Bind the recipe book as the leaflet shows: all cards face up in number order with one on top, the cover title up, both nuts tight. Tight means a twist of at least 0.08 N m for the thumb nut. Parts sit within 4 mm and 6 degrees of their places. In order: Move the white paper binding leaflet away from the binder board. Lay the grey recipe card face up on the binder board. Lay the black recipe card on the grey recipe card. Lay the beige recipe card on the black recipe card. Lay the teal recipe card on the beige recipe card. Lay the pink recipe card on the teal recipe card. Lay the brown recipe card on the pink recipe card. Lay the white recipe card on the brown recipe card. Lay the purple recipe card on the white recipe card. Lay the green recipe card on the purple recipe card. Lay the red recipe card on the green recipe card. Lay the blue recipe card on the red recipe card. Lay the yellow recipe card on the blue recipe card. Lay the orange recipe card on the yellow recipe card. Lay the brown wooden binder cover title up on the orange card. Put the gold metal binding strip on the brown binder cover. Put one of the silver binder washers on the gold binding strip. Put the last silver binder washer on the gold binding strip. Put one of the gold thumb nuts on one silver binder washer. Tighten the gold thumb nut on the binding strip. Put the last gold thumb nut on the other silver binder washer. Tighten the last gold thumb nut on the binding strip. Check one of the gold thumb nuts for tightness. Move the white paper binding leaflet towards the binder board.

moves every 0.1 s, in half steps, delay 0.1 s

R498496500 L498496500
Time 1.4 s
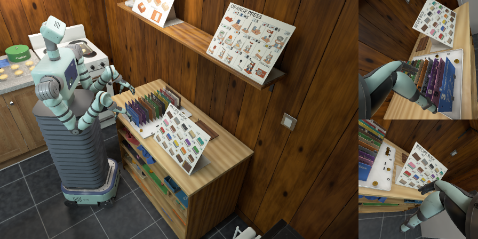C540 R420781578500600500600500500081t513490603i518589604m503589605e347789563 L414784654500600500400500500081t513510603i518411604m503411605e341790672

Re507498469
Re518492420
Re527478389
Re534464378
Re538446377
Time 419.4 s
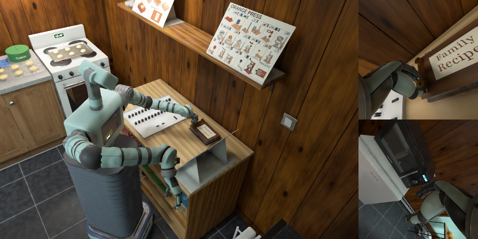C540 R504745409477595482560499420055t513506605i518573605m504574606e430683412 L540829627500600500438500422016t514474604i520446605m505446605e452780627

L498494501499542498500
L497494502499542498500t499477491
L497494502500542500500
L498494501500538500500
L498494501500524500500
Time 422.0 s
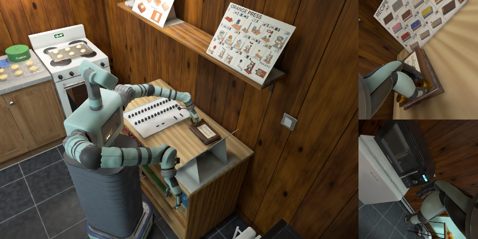C540 R504745409477595482560499420055t513506605i518573605m504574606e430683412 L539829628500600500427500568016t512475604i520447604m505446605e455763638

hold
hold
L499496498500510500500
L499496498500522500500
L499494498500526500500
L499494498500524500500t499477491i499509497
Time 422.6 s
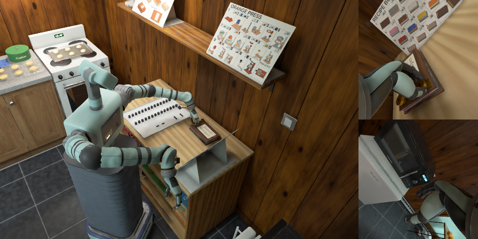C540 R503745409477595482560499420055t513506605i518573605m504574606e430683412 L539829628500600500434500575016t512475604i520447604m505446605e457764636

L499496498500524500500
L499494498500526500500
L499494498500526500500
L499496498500524500500
L499496498501524502500
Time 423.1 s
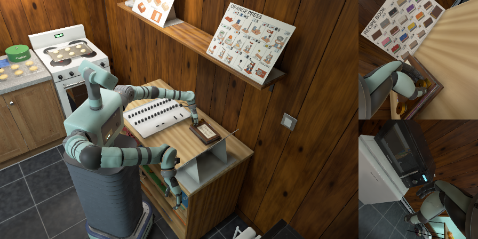C540 R504745409477595481560499420055t513506605i518573605m504574606e430683412 L539829628501600500454501589016t511475604i520448604m505445605e463765632

L499494498501526502500
L500494497500526500500
L500496497500524500500
L499494498500514500500
Lt502477491
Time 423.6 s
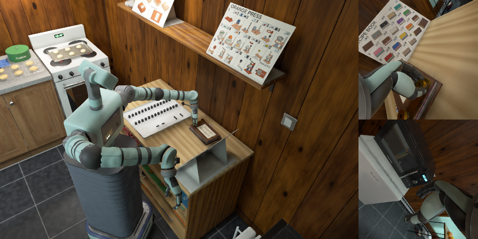C540 R503745409477595481560499420055t513506605i518573605m504574606e430683412 L539829628500600500475500597016t511475604i520448604m505445605e472764627

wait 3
Lt501488496i499504499m500508497
Lt500501500i500501500m500501500
Li500499500m500499500
Lt500501500i500498500m500498500
L498496497t500501500i500498500m500498500
Lt500502500i500497500m500497500
Lt500505500i500495500m500496500
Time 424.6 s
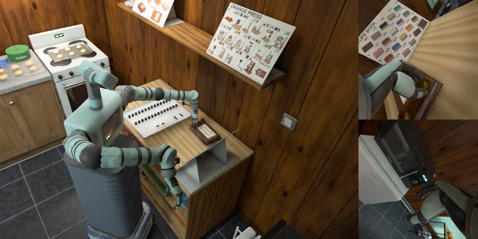C540 R504745409477595482560499420055t513506605i518573605m504574606e430683412 L540829628500600500475500597021t511478604i520446605m505443606e472763626

Lt501505500
hold
Lt501501500i500498500
hold
hold
L498498501501454502500
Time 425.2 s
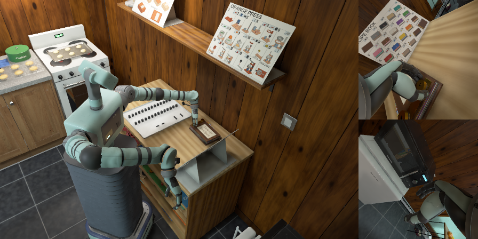C540 R504745409477595482560499420055t513506605i518573605m504574606e430683412 L540829628500600500475500597030t512482604i521440605m505439606e472763626

L498496501501408502500i499500501
L496494501500392497500
L494494499500392497500
L496494495499402496500
L498496491499414496500e479462526
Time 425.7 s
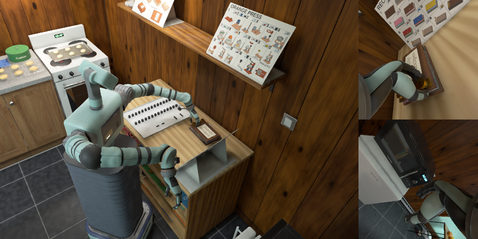C540 R503745409477595482560499420055t513506605i518573605m504574606e430683412 L540829629498600501421498562030t512482604i520440606m505439606e453761640

L499498488496416498500e474522499
L500498493499404498500e468576474
L498494501502392499500
L500492503503388498500
L498494501503388498500
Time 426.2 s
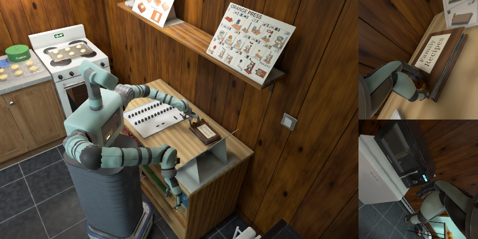C540 R504745409477595482560499420055t513506605i518573605m504574606e430683412 L540829627498600498405498467030t512482604i520440606m505439606e447769638

L499496498504390499500
L499496496503408500500
L498496494504450502500
Lt500496501i500506500m500505500
L496498501501498502500m500506500
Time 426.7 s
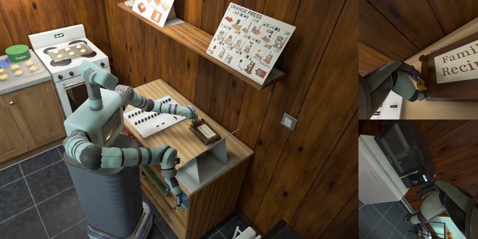C540 R504745408477595482560499420055t513506605i518573605m504574606e431683412 L540829628500600499462500407030t512482604i520440606m505439606e456784620

Lt500495500i500507500
Lt500494499i500501499m500501499
L498496497t500494499
hold
L498496497500504500500t501494499i499507499m500505499
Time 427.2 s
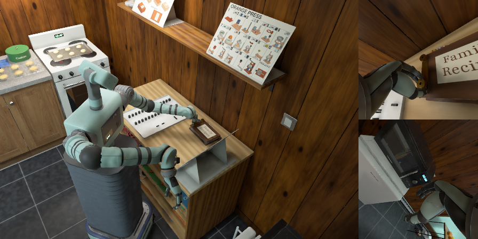C540 R504745409477595481560499420055t513506605i518573605m504574606e430683412 L540829628500600500463500407020t512476604i520443606m505443605e457784619

L497496500500516500500t502486495i499513497m500511497
L497496500500526500500t502484494i498514496m500512496
L496496498499530498500t502483494
L498494497499530498500t502482493m499510496
L498494497500528500500t502479492i498513496m499512495
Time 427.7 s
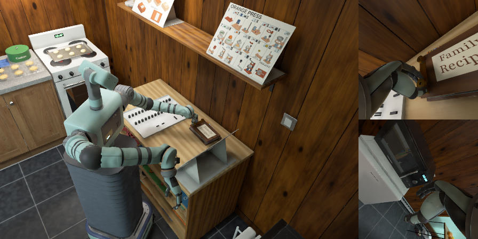C540 R504745409477595481560499420055t513506605i518573605m504574606e430683412 L540829628500600500448500415017t513475604i520446605m506445605e454782624

L496496498500530500500t502478492
L496494498500530500500i498514496
L496494498499528498500t501484495i499511497m500509497
L499496498499528498500t501482493i498513496m500511496
L499496498500530500500
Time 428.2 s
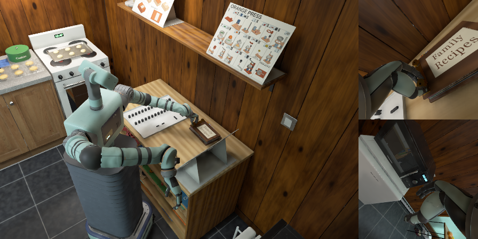C540 R504745409477595482560499420055t513506605i518573605m504574606e430683412 L540829628500600500426500432016t513474604i520446606m504445605e450778630

L496494498500530500500t501483494i498510496m500509496
L496496498500528500500i498510497
L497496500500528500500t501481493i498512496m500511496
L497494500500524500500
L497494500500514500500t501483494i498510496m501509496
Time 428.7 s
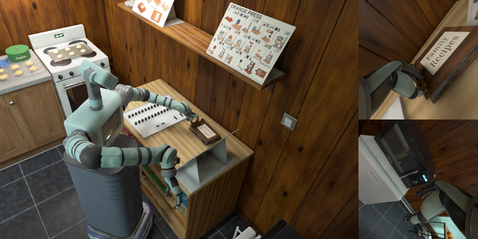C540 R504745409477595481560499420055t513506605i518573605m504574606e430683412 L540829628500600500411500455016t512474604i520446605m504445605e447772635

hold
Li498510497
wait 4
L498494497
hold
hold
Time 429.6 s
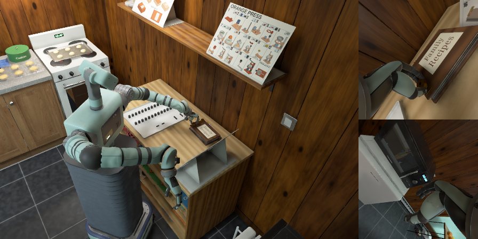C540 R504745409477595481560499420055t513506605i518573605m504574606e430683412 L540829628500600500408500461016t512475604i521447605m505445605e447771636

L496494498500516500500t503483494
L496494498500530500500
L496494498500536500500
L496494498500538500500
L496494498497536500500t503482493i497511496m499511496
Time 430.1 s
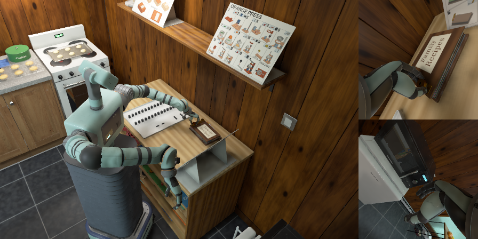C540 R504745409477595481560499420055t513506605i518573605m504574606e430683412 L540829628500600500402500482016t512474604i521447605m506445605e446767639

L496494498498536501500t502483494m499510496
L497494500500536500500t502482493m499511496
L497494500500536500500t502479492i498512496m500512496
L497494500500536500500t502478491i498513495m500512495
L497494500500536500500t502475490i498514495m500513495
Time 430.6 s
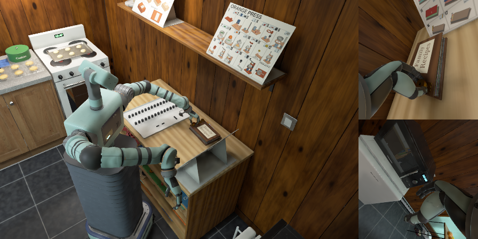C540 R504745409477595482560499420055t513506605i518573605m504574606e430683412 L540829628499600500401499517016t513475604i520447605m505446605e449760642

L497494500500536500500
L497494500500536500500m500512495
L496494498500536500500t500475490
L496494498500536500500
L496496498500538500500
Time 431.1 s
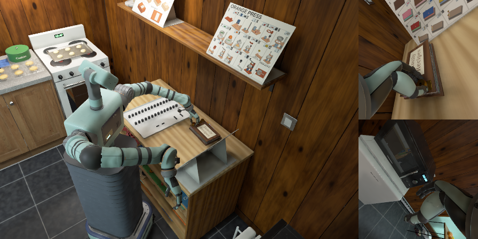C540 R504745409477595481560499420055t513506605i518573605m504574606e430683412 L540829628499600500413500549015t516474604i519447605m505446605e451761641

L497496500502536499500t498476490
L496494498502522499500
Lt496476490
hold
hold
Lt495476489i499514495
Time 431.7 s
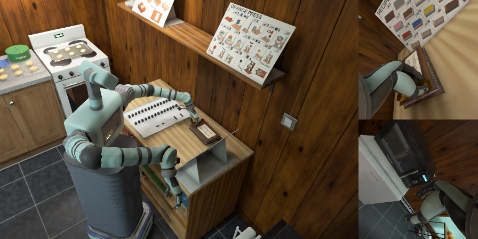C540 R504745409477595481560499420055t513506605i518573605m504574606e430683412 L540829628500600500424500565015t516474604i519447605m505447605e454764638

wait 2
Lt497488496i499507498m500506498
Lt501500500i499500500m500501500
Lt500501500i499499500m500499500
Lt500501500i499498500m500498500
L497496500t500501500i499498500
Lt500502500i500497500m500498500
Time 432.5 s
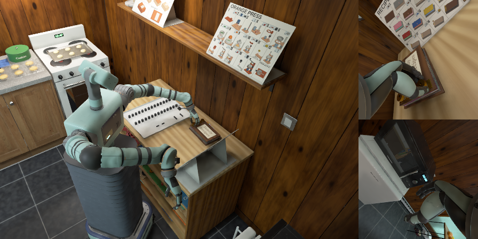C540 R504745409477595482560499420055t513506605i518573605m504574606e430683412 L540829628500600500424500565019t516476604i520445606m504444605e454764638

Lt498506500i500494499m500494499
Lt497506500i500496499m501494499
Lt497504500i500497500m501497500
hold
L499496498500478500500
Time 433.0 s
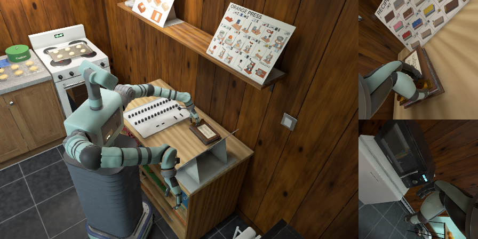C540 R504745409477595481560499420055t513506605i518573605m504574606e430683412 L540829628500600500424500565030t514482604i519439605m505439605e454764638

L497496500501438502500t499500500
L496496498500414500500
L495496494499414498500e477492513
L497496492499416498500e472550486
L500496497500406497500e479574469
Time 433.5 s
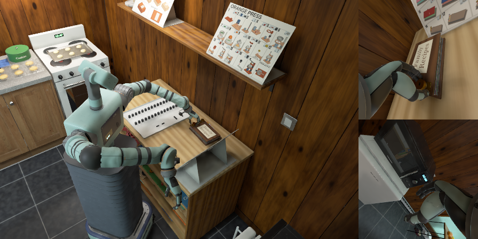C540 R503745409477595482560499420055t513506605i518573605m504574606e430683412 L539829627498600499400498508030t513482604i519439605m505439605e449759642

L501496502502398499500
L500494500502396499500
L499496498504396499500
L497496500503396500500
L499496498503404500500
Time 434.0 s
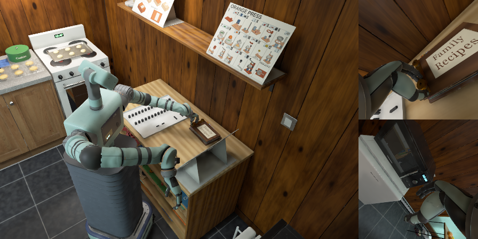C540 R504745409477595481560499420055t513506605i518573605m504574606e431683412 L540829628501600499436499423030t513482604i519439605m505439605e450778630

L498498497504442502500
L496498495502480503500t500498500i501503500m500503500
Lt500496500i501505500m500505500
Lt500496500i500506500m500505500
Lt500496500i500506500m500505500
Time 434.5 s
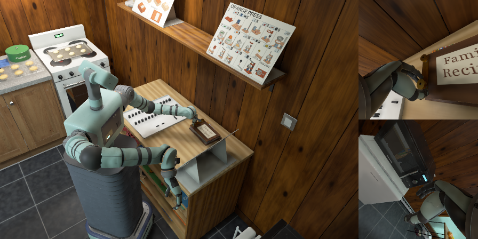C540 R504745409477595482560499420055t513506605i518573605m504574606e430683412 L540829628500600500468500405025t513480604i520442606m505442605e457785617

Lt500496500i500504500m500500499
Li500500499
Lt500497500
L496496498t500497499i499505499m500504499
Lt501487496i498511498m500509498
